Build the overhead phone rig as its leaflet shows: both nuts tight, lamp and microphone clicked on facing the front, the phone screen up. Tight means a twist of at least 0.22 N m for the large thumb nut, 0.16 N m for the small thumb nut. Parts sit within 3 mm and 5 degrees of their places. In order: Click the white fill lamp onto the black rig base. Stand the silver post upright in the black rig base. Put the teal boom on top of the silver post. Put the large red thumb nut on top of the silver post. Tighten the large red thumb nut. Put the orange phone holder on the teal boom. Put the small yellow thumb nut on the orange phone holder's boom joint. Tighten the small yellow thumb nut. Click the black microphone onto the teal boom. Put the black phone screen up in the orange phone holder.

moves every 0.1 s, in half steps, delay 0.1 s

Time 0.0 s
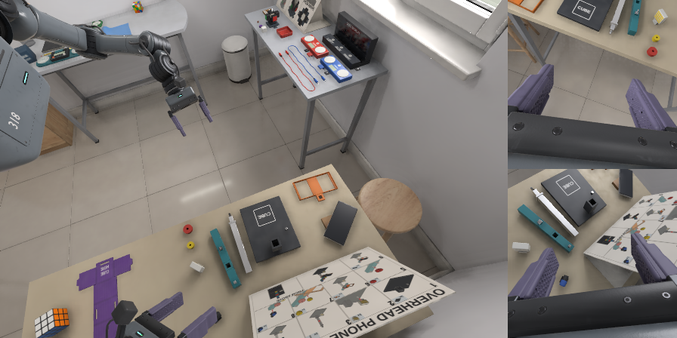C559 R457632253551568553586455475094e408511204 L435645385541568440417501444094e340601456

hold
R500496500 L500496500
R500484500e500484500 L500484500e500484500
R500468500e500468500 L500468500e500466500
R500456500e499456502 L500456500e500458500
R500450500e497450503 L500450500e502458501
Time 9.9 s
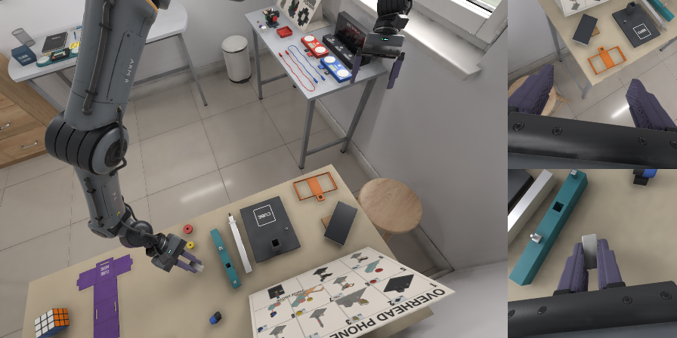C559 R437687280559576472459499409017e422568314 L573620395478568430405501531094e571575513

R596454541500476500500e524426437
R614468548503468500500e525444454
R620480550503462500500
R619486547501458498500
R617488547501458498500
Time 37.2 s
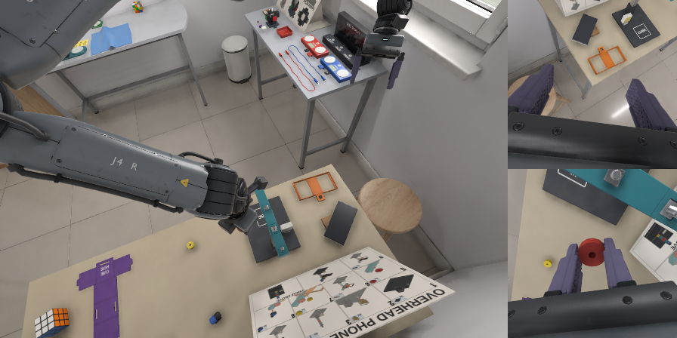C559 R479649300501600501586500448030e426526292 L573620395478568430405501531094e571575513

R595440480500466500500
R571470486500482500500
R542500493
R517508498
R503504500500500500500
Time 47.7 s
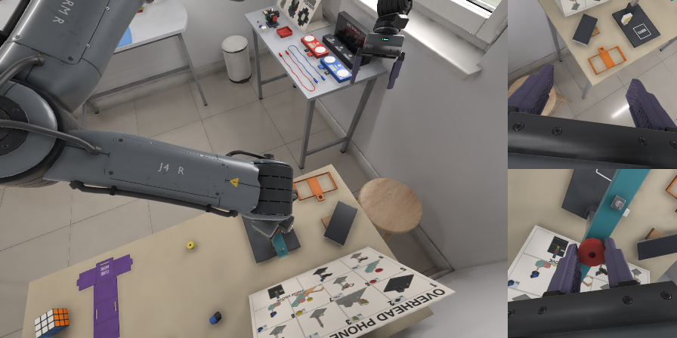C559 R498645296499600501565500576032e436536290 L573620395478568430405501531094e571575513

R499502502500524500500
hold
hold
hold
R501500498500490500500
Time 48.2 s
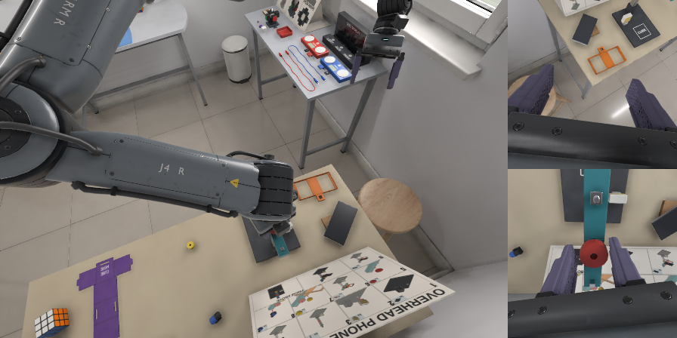C559 R498645296499600501585500553042e436537290 L573620395478568430405501531094e571576513

R501498498500450500500
R500498500500406500500
R500500500500386500500
R500500500500384500500
R500500500500382500500
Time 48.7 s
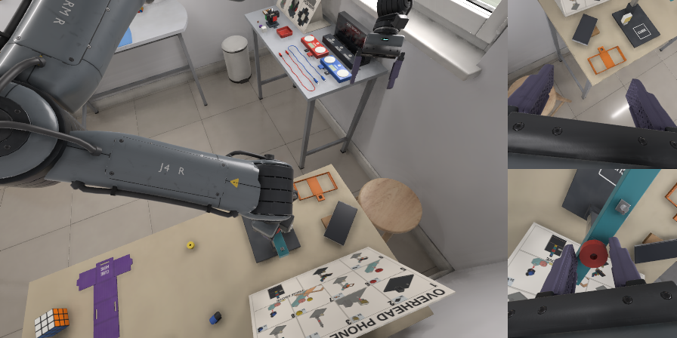C559 R498645296499600501540500592042e436536290 L573620395478568430405501531094e571575513

R500500500500382500500
R500500500500384500500
R498500499500384500500
R498500499500382500500
R500500500500382500500
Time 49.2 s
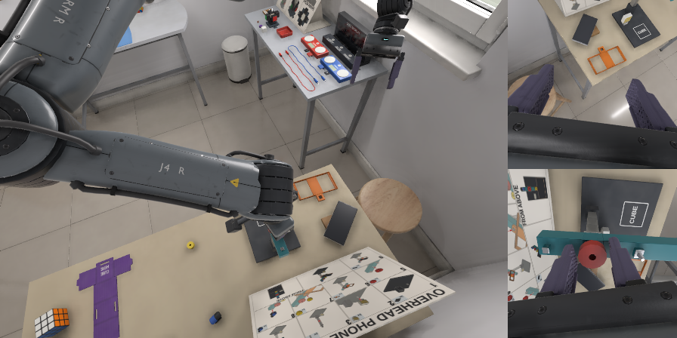C559 R499645296499600499435500576042e436536290 L573620395478568430405501531094e571575513

R502500501500382500500
R502500501500384500500e505494497
R500500500500384500500
R500498500500382500500
R500500500500382500500
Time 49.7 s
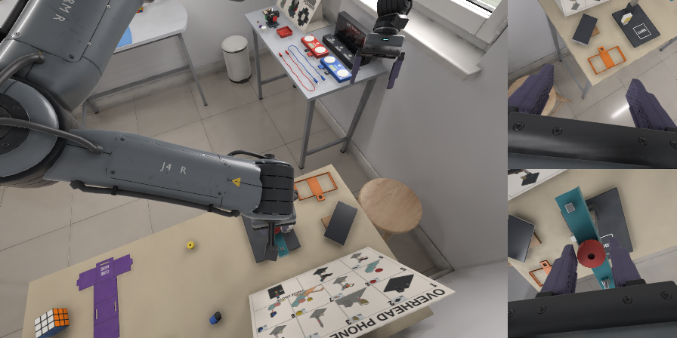C559 R499645297500600499407500463042e437535289 L573620395478568430405501531094e571575513

R500502500501384498500
R500502500501384498500
R498500499500382500500
R500500500500382500500
R502500501500384500500
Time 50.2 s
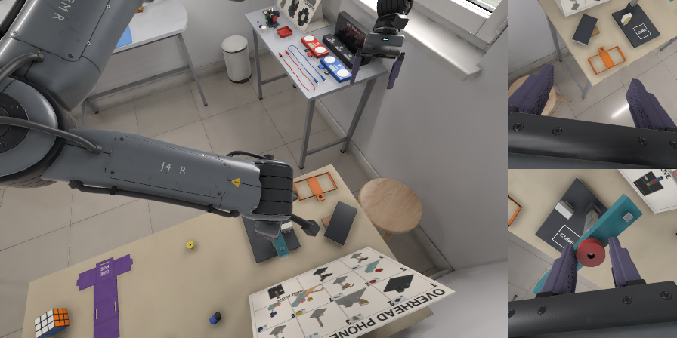C559 R499645297501600500482500402042e437535289 L573620395478568430405501531094e571575513

R500500500500384500500
R500500500500390500500e505492497
R500500500500432500500
R501498498500478500500
hold
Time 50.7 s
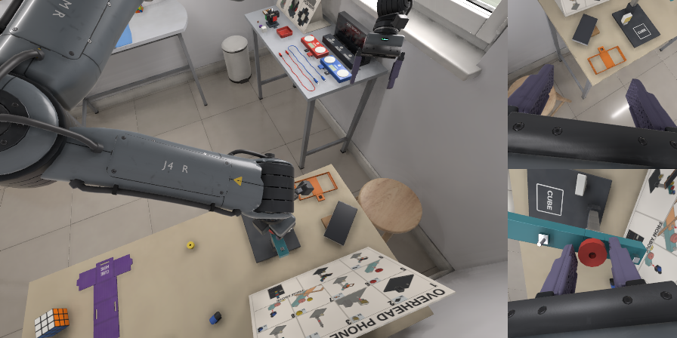C559 R498645297501600501570500429042e438534289 L573620395478568430405501531094e571575513

R500500500500500500500
hold
R500500500500500500460
R500500500500500500460
R500500500500500500460
R500500500500500500463
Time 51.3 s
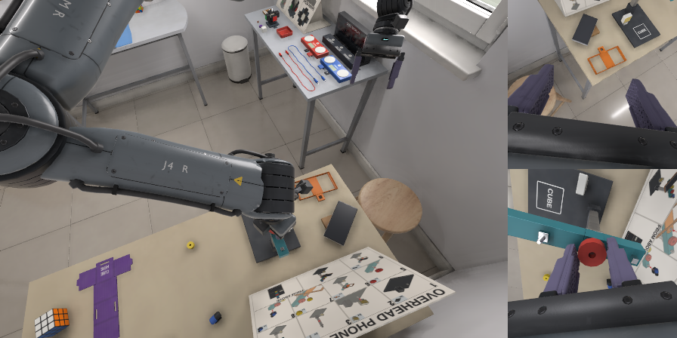C559 R498645297501600501571500430033e438534289 L573620395478568430405501531094e571575513

hold
hold
R500500500500508500500
R500500500500550500500
R500500500500596500500
R500500500500614500500
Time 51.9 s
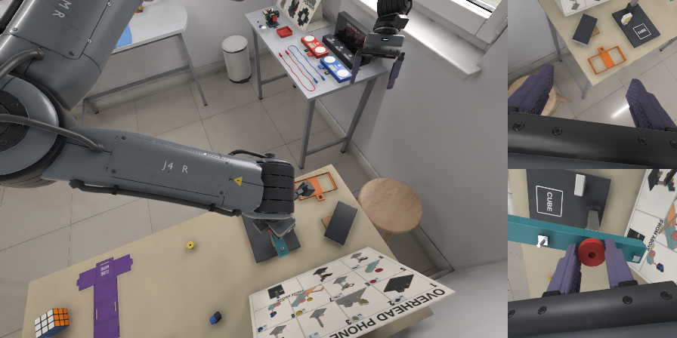C559 R498645297501600501559500419033e438534289 L573620395478568430405501531094e571575513

R500500500500616500500
R500500500500616500500
R500500500500618500500
R500500500500618500500
R500500500499616502500
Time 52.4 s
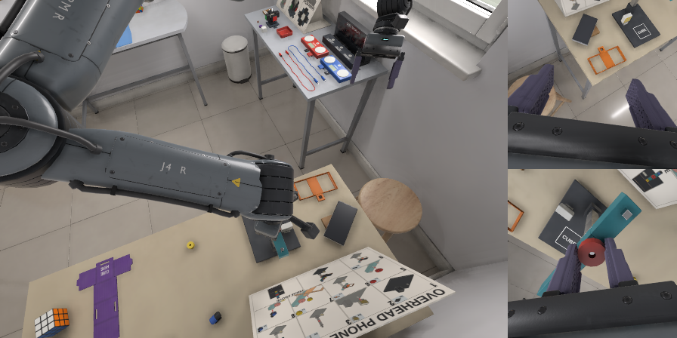C559 R499645297501600500454501411033e437535289 L573620395478568430405501531094e571575513

R501500498499616502500
R501500498500618500500
R500500497500618500500e500500500
R500500497499618502500
R498500499499618502500
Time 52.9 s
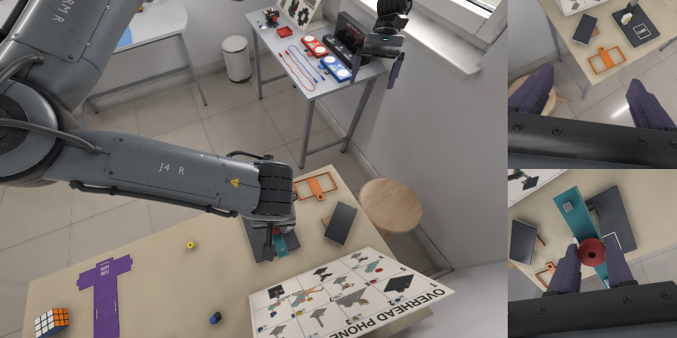C559 R500645296501600499400501503033e437535289 L573620395478568430405501531094e571575513

R498500499500616500500
R498502499500616500500
R500502500502618501500
R499502502502618501500
R499502502500616500500e503500500
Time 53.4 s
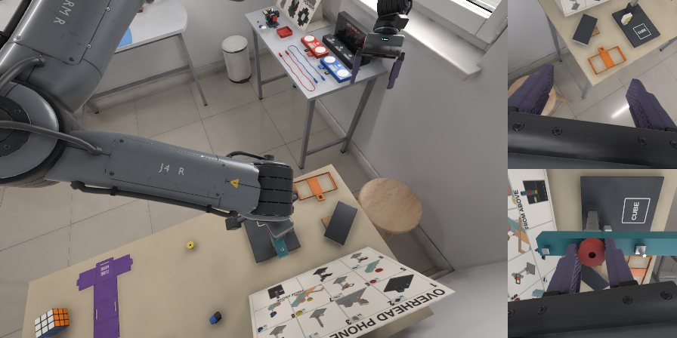C559 R499645296499600499460500592033e436537290 L573620395478568430405501531094e571575513

R499502502500618500500
R499500502502618501500
R499500502500618500500
R499502502500610500514
R499500502500568500509
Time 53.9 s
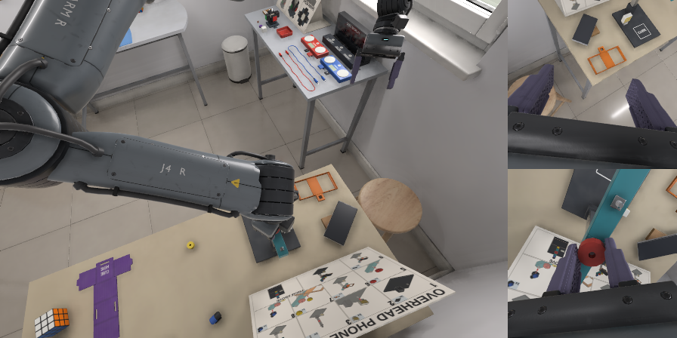C559 R498645296499600500565500576033e436537290 L573620395478568430405501531094e571575513

hold
hold
R501500498500492500500
R501500498500450500500
R502500501500406500500
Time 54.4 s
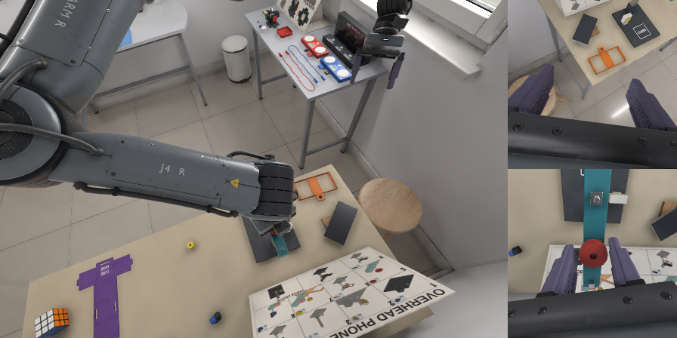C559 R498645296499600501583500555042e436538290 L573620395478568430405501531094e571575513

R499500502500386500500
R500500500500384500500
R500500500500382500500
R500500500500382500500e504490495
R498500499500382500500
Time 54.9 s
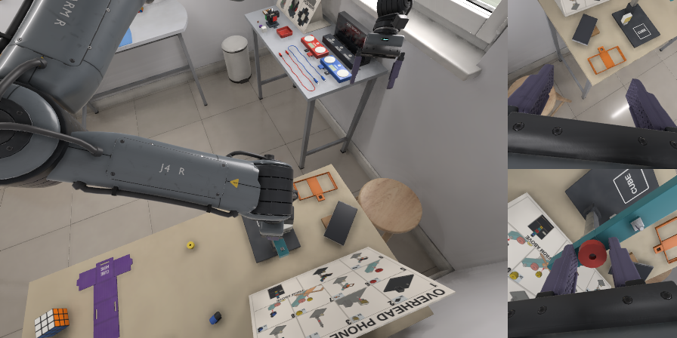C559 R499645296499600500496500600042e436537290 L573620395478568430405501531094e571575513

R500498497500384500500
R500500500500384500500
R500500500500382500500
R500500500500382500500
R500500500500382500500
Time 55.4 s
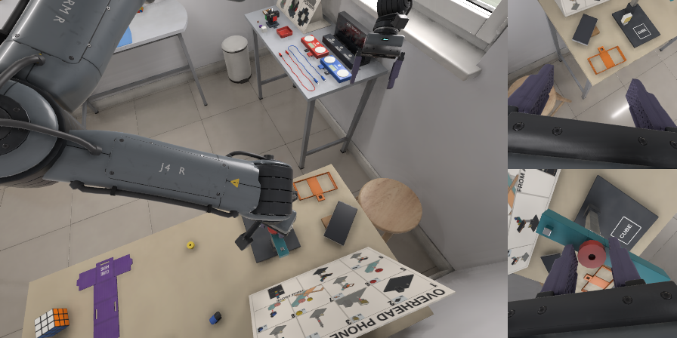C559 R499645296500600499408500540042e437536289 L573620395478568430405501531094e571576513

R500500500500384500500
R498500499500384500500
R498500499500382500500
R500500500500382500500
R500500500500382500500
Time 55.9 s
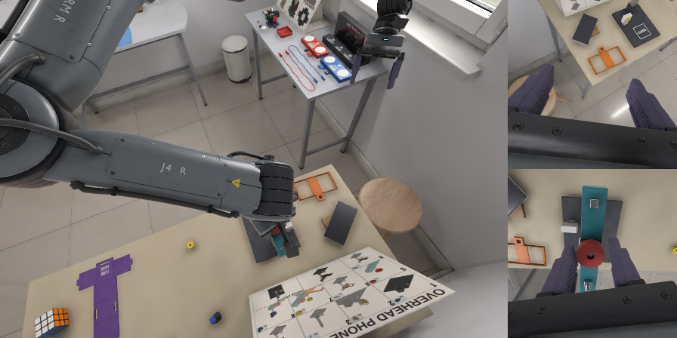C559 R499645297501600499424500435042e437535289 L573620395478568430405501531094e571576513

R500500500500384500500e503492497
R500500500500384500500
R501500498501384498500
R500502500501382498500
R500500500500390500500
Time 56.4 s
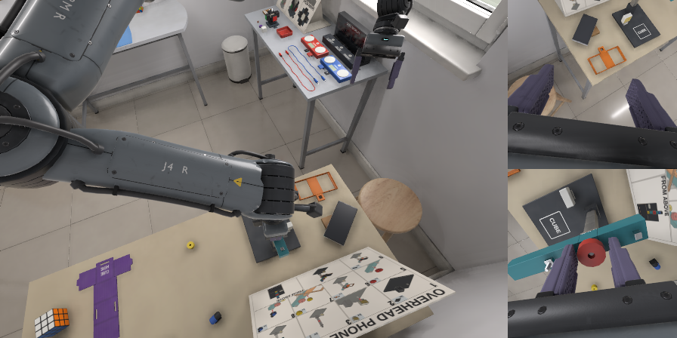C559 R499645297501600501526500403042e438534289 L573620395478568430405501531094e571575513

R500500500500432500500
R500500500500476500500
hold
hold
R502500501500502500460
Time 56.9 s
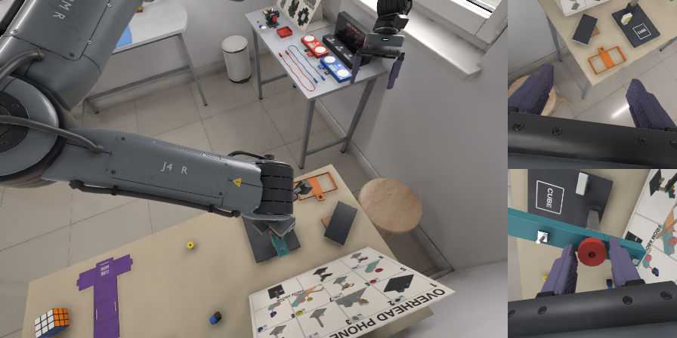C559 R498645297501600501572500430042e438534289 L573620395478568430405501531094e571575513

R500500500500502500460
R500500500500500500460
hold
hold
R500500500500500500490
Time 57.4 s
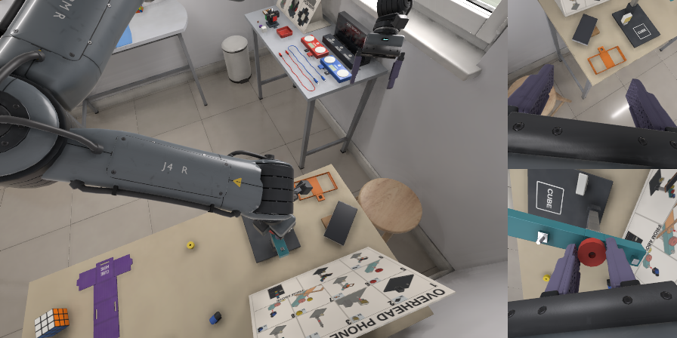C559 R498645297501600501571500430032e438534289 L573620395478568430405501531094e571575513

R500500500500508500490
R500500500500550500490
R502500501500592500500
R502500501500610500500
R500500500500614500500
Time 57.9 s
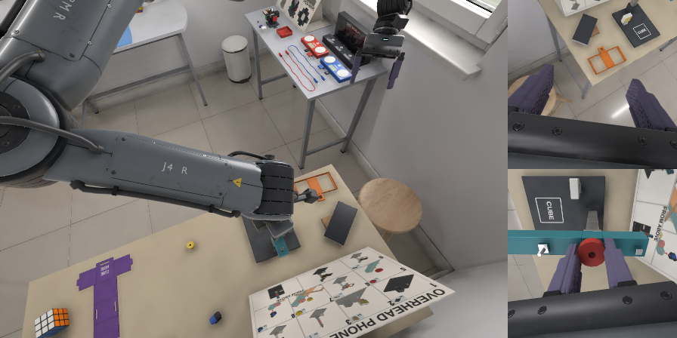C559 R498645297501600501541500409032e438535289 L573620395478568430405501531094e571575513

R500500500500616500500e501496498
R500500500500616500500
R500502500500616500500
R500502500500616500500
R500500500499614502500
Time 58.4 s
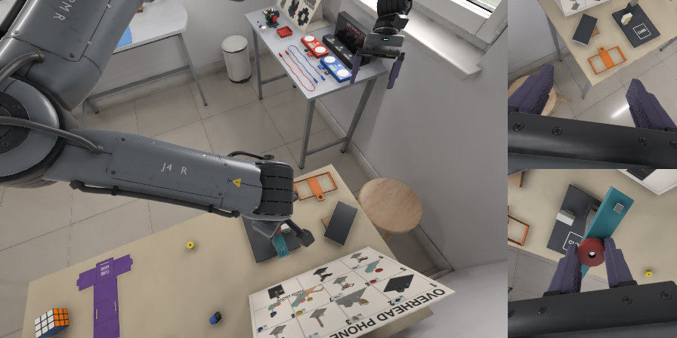C559 R499646297501600500437501422032e437535289 L573620395478568430405501531094e571576513

R500500500499614502500
R498500499500616500500
R498500499500616500500
R498500499500616503500
R500500500500614503500
